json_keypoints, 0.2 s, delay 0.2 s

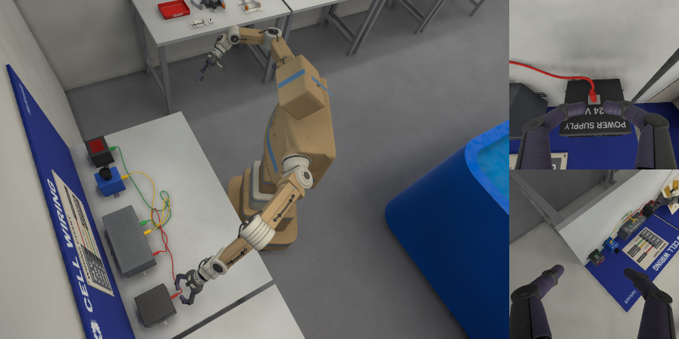R 471 -398 1001, 50 74 -46, -30 64 71, 92, tips 0 -55 146, 0 54 147. L 458 664 871, 56 32 -77, -50 87 0, 21, tips 0 20 130, 0 -18 130. Base. Camera 340 827 2276, -12 -48 -87, -99 -1 14
{"right": {"points": [410.5, -486.7, 1055.7, 487.3, -434.4, 961.3, 453.9, -362.4, 1040.7], "thumb": [0.0, -54.8, 146.2], "index": [0.0, 54.1, 146.6]}, "left": {"points": [391.2, 626.0, 963.3, 448.0, 682.3, 871.5, 468.4, 646.5, 871.4], "thumb": [0.0, 19.8, 129.9], "index": [0.0, -18.0, 130.0]}, "base": [0.0, 0.0, 0.000]}

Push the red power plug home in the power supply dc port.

{"right": {"points": [410.8, -486.4, 1055.7, 487.4, -433.9, 961.4, 454.2, -362.2, 1040.6], "thumb": [0.0, -54.5, 146.1], "index": [0.0, 53.2, 146.7]}, "left": {"points": [396.4, 628.3, 956.3, 453.1, 684.9, 864.6, 473.8, 648.5, 864.5], "thumb": [0.0, 19.8, 130.0], "index": [0.0, -19.2, 130.3]}}
